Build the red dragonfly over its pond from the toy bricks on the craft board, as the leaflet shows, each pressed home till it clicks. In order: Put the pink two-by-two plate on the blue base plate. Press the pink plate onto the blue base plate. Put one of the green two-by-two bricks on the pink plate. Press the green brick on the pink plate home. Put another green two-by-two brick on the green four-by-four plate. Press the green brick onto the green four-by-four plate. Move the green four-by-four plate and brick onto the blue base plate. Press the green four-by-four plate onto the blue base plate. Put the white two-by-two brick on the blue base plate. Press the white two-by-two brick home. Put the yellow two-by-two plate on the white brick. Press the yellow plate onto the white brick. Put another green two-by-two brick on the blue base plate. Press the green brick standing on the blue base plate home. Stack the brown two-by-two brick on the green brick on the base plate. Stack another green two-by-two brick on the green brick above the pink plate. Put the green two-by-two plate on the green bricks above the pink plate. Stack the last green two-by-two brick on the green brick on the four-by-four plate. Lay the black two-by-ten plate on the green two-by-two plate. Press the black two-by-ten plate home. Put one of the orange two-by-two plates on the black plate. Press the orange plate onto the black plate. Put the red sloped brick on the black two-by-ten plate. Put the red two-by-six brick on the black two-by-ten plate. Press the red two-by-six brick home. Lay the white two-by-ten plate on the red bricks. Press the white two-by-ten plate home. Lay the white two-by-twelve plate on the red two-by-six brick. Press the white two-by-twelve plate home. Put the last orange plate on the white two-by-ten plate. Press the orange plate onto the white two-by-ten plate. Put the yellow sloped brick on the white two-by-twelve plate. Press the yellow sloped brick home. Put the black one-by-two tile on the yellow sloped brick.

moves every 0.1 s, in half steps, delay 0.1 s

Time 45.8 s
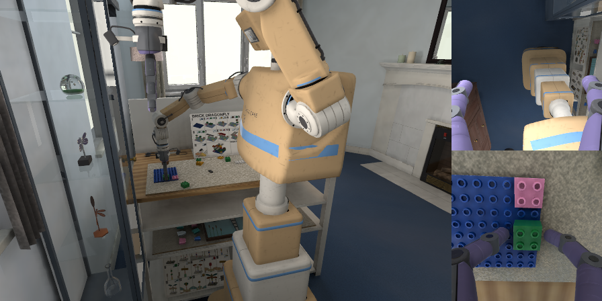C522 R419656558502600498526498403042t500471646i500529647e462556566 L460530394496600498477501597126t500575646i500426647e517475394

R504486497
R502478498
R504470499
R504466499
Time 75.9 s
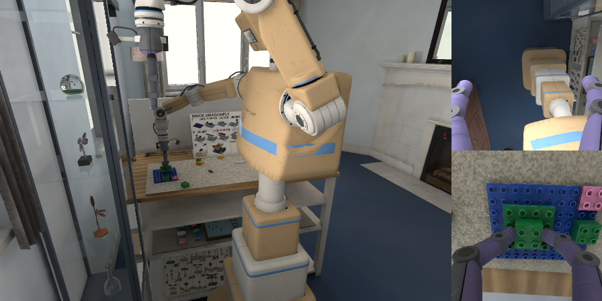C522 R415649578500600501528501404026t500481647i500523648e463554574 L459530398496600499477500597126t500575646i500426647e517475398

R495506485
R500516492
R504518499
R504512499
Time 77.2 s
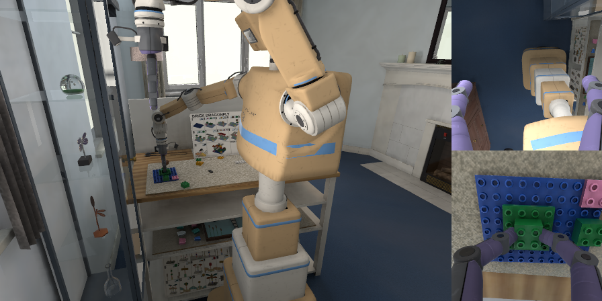C522 R414653576500600501529501404020t500483646i500519647e460558567 L460530398496600499477500597126t500575646i500426647e517475398

hold
Rt500504499i500495499
R504496499t500507498i500490497
Rt500511496i500484495
Ri500483494
hold
Rt500508496i500486495
Rt500502499i500494499
R504498497t500498500i500501500
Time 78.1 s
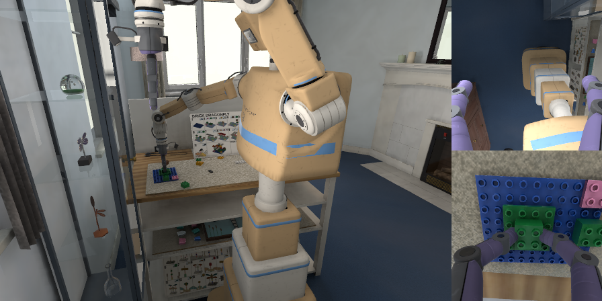C522 R414653576500600501529501404020t500483646i500520647e460558567 L459530398496600499477501597126t500575646i500426647e517475399

Rt500495500i500504500
Rt500488500i500510500
R505498497i500508500
Ri500505500
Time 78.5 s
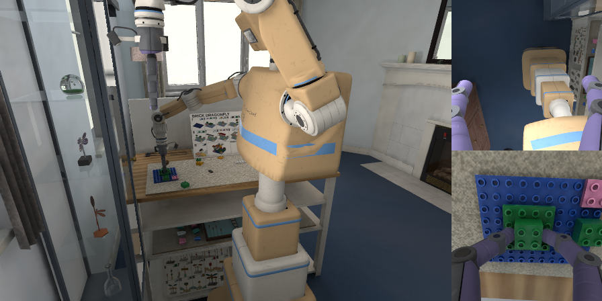C522 R413653576500600501529501404030t500477646i500524647e460558567 L460530398496600499477500597126t500575646i500426647e517475399

Rt500498500i500502500
hold
R505488497
R505480497
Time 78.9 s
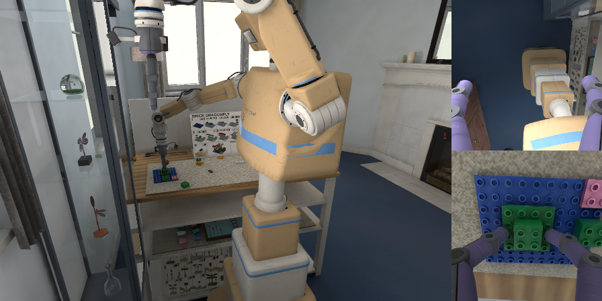C522 R413654576500600501529501404043t500470646i500529647e460558567 L459530399496600499477501597126t500575646i500426647e517475399

R505472497
R505468497
R504474499
hold
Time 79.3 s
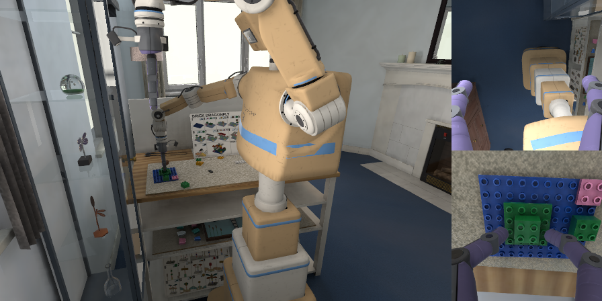C522 R414649576500600501529501404043t500470646i500529647e461555570 L460530399496600499477501597126t500575646i500426647e517475398

hold
Rt500504500i500496500
R505496497t500505500i500495500
Rt500505500i500495500
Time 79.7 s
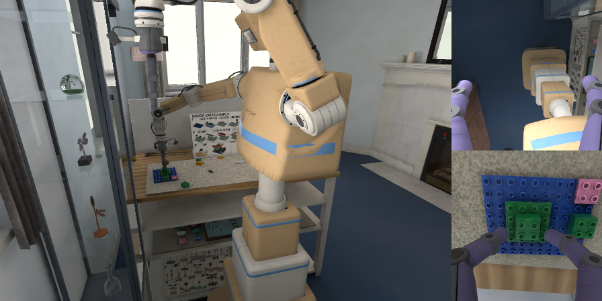C522 R413648576500600501529501404041t500471646i500529647e461554570 L459530398496600499477501597126t500575646i500426647e517475398

Rt500505500i500495500
Rt500505500i500495500
Rt500505500i500495500
Rt500505500i500495500
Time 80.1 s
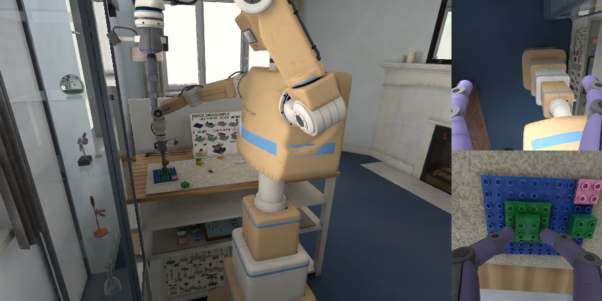C522 R414648576500600501529501404028t500478646i500522647e461554571 L460530398496600499477501597126t500575646i500426647e517475398

Rt500505500i500495500
Rt500505500i500495500
Rt500505500i500495500
Rt500505500i500495500
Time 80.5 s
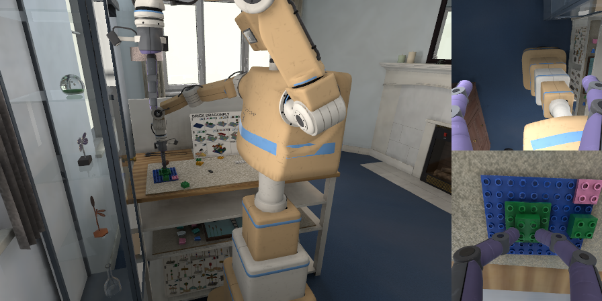C522 R414648576500600501529501404016t500484646i500517647e461554571 L459530398496600499477501597126t500575646i500426647e517475398

Rt500504500i500495500
Rt500504498i500493497
Rt500501500i500497500
Rt500504499i500495498
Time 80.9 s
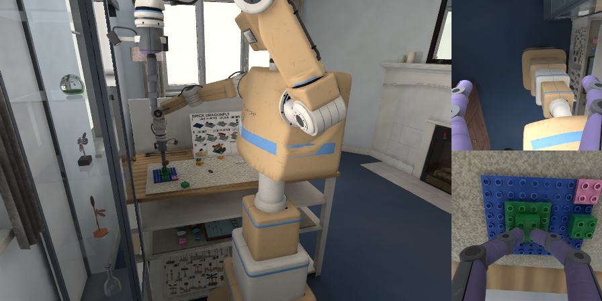C522 R414648576500600501529501404004t500490646i500510646e461554571 L459530398496600499477501597126t500575646i500426647e517475398

Rt500507497i500490496
Rt500499501i500501501
Rt500497501
hold
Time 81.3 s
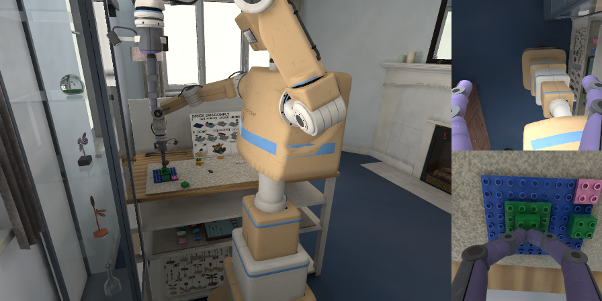C522 R414648576500600501529501404000t500493645i500506645e461554571 L459530398496600499477501597126t500575646i500426647e517475398

hold
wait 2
R505496497
hold
hold
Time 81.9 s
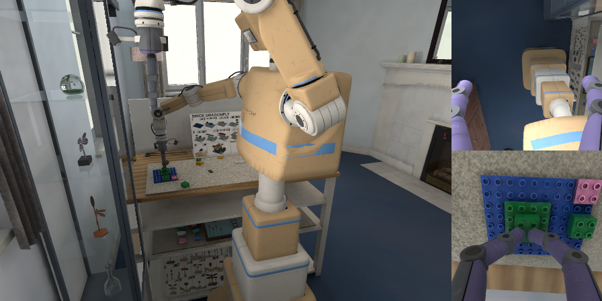C522 R414648576500600501529501404003t500490646i500509647e461554571 L459530398496600499477501597126t500575646i500426647e517475398

hold
R494490491
R484488483
R479500478
R481516479
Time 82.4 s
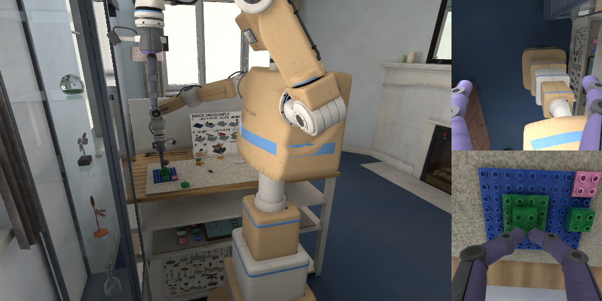C522 R411647574500600501529501404003t500490646i500509647e459554568 L460530399496600498477501597126t500575646i500426647e517475398

R489522488
R499520494
R504516499
R506512499
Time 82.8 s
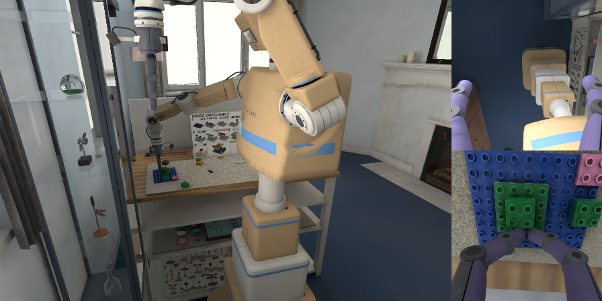C522 R408653572500600501529501404003t500490646i500509647e455560554 L459530398496600499477501597126t500575646i500426647e517475398

R506512499
R507514496
R509518494
R509518494
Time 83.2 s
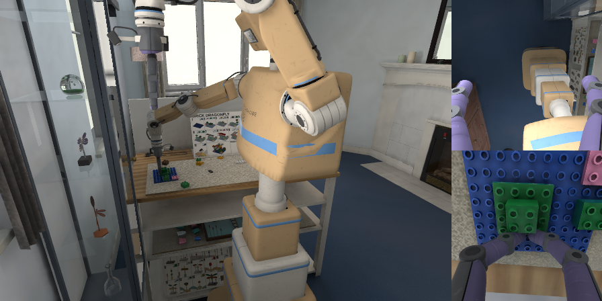C522 R408655572500600501529501404001t500492644i500509646e456563552 L460530398496600499477500597126t500575646i500426647e517475399

R510514498
R510510498t500497502i500502501
R508494500t500499501i500499500
R508478500t500502499i500494498e498478521
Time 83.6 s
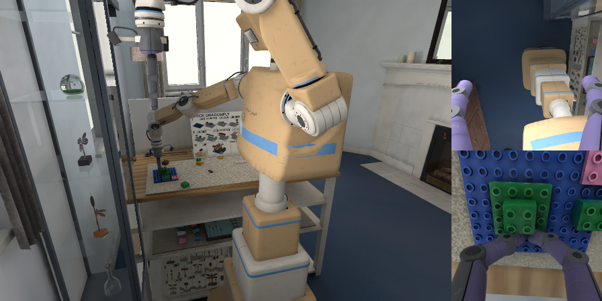C522 R408655572500600501529501404000t500492644i500508645e456564551 L460530398496600499477500597126t500575646i500426647e517475399

R508472500t500504499i500492497e498472529
R505472497t500498501i500503501e499474523
Ri500504502e500486510
hold
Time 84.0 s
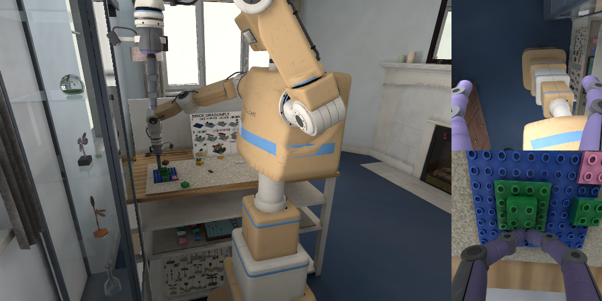C522 R408652572500600501529501404000t500491645i500507645e456559556 L459530399496600498477501597126t500575646i500426647e517475399

hold
hold
hold
hold
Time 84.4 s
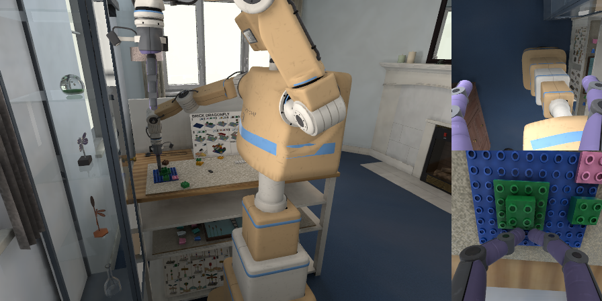C522 R408651572500600501529501404003t500490646i500509647e456558557 L459530398496600499477501597126t500575646i500426647e517475399

R510494498
hold
hold
hold
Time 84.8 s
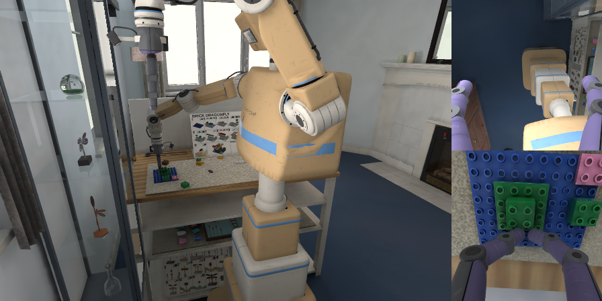C522 R408651572500600501529501404003t500490646i500509647e456558558 L460530398496600499477501597126t500575646i500426647e517475398

R510478500
R515464503
R534466515
R552480526
